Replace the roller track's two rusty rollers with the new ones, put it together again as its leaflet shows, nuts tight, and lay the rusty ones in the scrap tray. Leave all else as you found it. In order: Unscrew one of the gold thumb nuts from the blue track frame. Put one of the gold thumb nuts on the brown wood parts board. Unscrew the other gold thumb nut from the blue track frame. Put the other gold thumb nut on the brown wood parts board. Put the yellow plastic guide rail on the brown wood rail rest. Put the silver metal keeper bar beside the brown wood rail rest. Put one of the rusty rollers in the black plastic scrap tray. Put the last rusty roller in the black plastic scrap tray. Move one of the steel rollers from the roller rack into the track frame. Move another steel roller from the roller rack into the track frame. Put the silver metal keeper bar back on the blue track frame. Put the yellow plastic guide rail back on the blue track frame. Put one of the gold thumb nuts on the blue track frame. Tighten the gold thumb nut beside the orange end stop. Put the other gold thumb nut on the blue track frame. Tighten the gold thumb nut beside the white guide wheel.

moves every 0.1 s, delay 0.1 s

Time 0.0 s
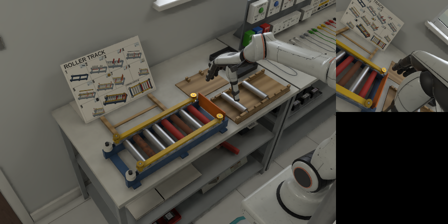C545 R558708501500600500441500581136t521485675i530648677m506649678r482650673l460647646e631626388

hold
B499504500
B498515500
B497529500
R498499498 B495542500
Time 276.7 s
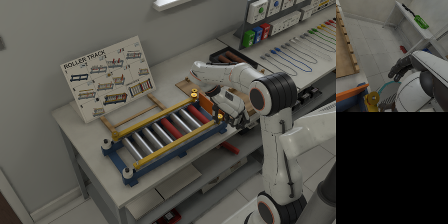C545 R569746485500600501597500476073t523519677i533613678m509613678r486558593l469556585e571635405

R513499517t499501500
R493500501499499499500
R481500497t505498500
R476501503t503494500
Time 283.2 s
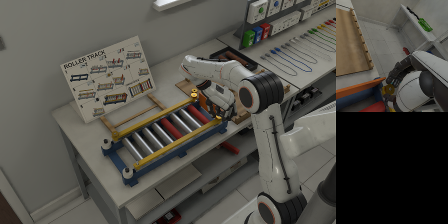C545 R559746497500600500598500480026t522544675i533591678m509592677r486557593l470556584e566641414

R501499500500503500500t502524492i498488496m499489495r500500496l501501496
R501499500500505500500t502524492i498488497m500488496r500501496l501501497
R501499499500520500500m500488496r500501496l501501497
R502499499500539500500t503524492r500501496l500501497
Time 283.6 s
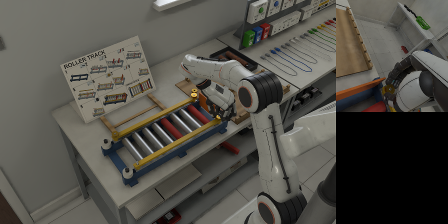C545 R559746497500600500597500476019t521547675i533586677m508588676r486557587l470557579e566642415

R502500499500548500500m499487495r500501496l500501497
R502500499500550500500t504525491r500501496l500501497
R501500499500551501500
R501500499500550501500r499501497l500501498
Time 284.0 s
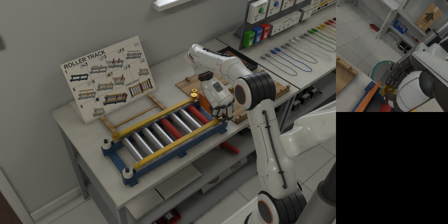C545 R559746497501600500562500421019t521547675i533586677m508588677r486559582l470558575e567651427

R501499499500550501500
R501499499500549502500
R500499499500533502500i498489496r500502499
R500499499500514502500
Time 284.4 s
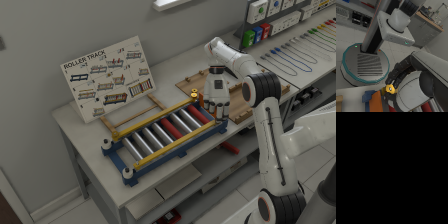C545 R559746497502600500492500400018t521547675i534586677m508588677r486559580l469559573e575655434

hold
hold
R499499498501499501500t502515496i499493498m500493498
R500500498501497500500t500503500i500499500m500499500
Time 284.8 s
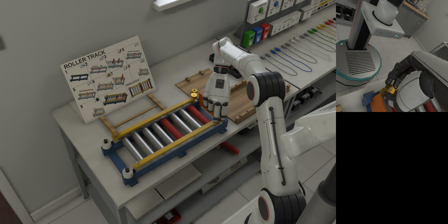C545 R559746498500600499480499402018t521547675i534586677m508587677r486561579l469559573e577654434

R500500498500495500500t500499500i500501500m500501500
R500500499500491500500t500501500i499500500m500500499
R500500499500475500500t500501499i500501500m500501500
R500500499501459500500t500500499i500501500m500501500
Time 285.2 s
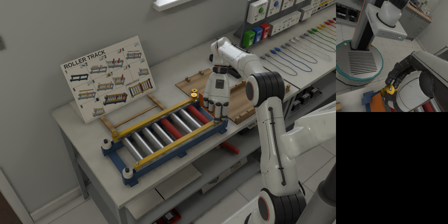C545 R559746497500600499487499401022t521545676i534587678m508588677r486561579l469559573e576655434

R498500499500451500500t499499499i500502500m500501500
R499499499500450499500
R500499499500450498500
R500498499500451498500t501498502i500499500m501499501r500496514l501496512
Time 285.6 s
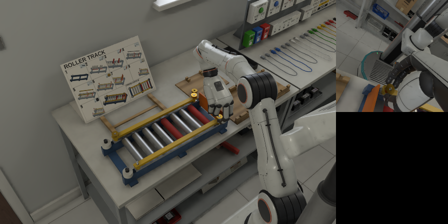C545 R559747497498600500552501415024t521544675i534590678m508590677r486561579l469559573e569652429

R500498499500449499500t501495502i500501500m501502501
R500499498501453499500t501507499i499495499m501497499r500498510l501498508
R500499498501471499500t502521494i498489497m500490496r500501498l500501498
R500498499501491499500t500501500i500500501m500498500r500500501l500500501
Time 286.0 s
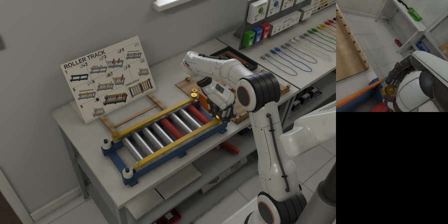C545 R559747497499600499596501471026t521542676i534589678m509590678r486557593l470555584e566642416

R500498500500502499500t500501500i500501500
R501498500500508500500t501511498i499496499m500496499r500501500l501500500
R501499500500524500500t502520494i499490497m500491496r500500496l501501496
R501499499500541500500t502522493i499489497m499490496r500500496
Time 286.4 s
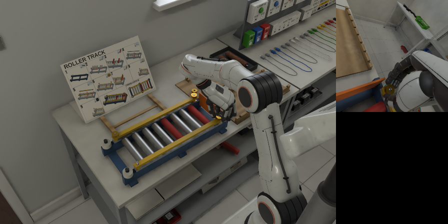C545 R559746497500600499596500474022t522545676i533588678m509589678r486557593l470555584e566642415

R501500499500549500500t503524492i498489496m499489495r500500496l501501496
R501500499500551500500t504525491i497488496m499489495r500500496l501501497
R501500499500550501500t506527491i497487496m500487495r500501496l501501497
R500499498500550501500r500501496l500501497
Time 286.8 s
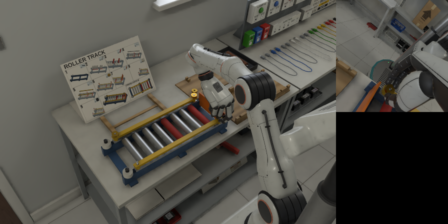C545 R559746498501600500559499419018t519547675i534586677m508587677r486557587l470557578e567651428

R500499498500551502500r499501496l500501497
R500500499500547502500
R500500499500529502500t512527491i497487495r499501497l500501497
R501499499500511502500
